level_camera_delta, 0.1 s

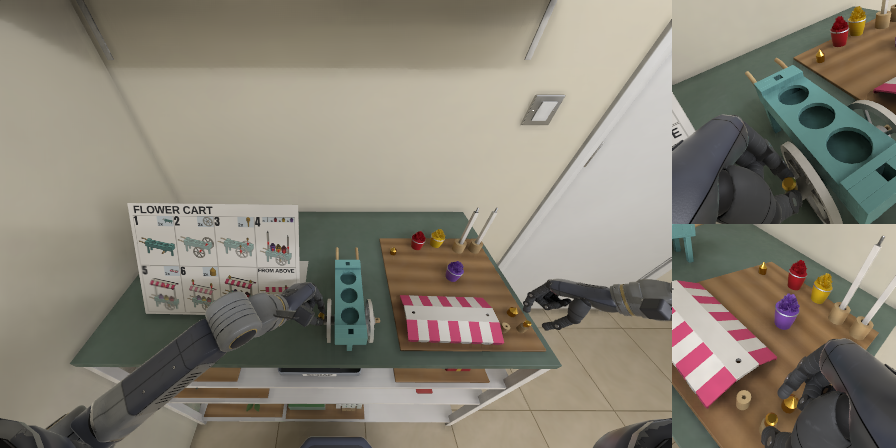R 475 528 270, -35 93 -15, -41 0 91, 17, tips 15 24 124, 15 69 125, 6 44 75, -10 40 66, -22 39 60. L -39 536 275, 41 91 -4, -22 5 -97, 1, tips 16 -36 124, 16 -59 125, 7 -45 63, -10 -43 56, -22 -42 50. Base. Head 0 41. Camera 607, 0 66 75, 100 0 0

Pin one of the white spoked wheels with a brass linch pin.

R500500500500500500499t500500500i500500500m499500499r500500500l500500500 L500500500500500500499t500499500i500501500m500500500r500501500l500500500 B500500500
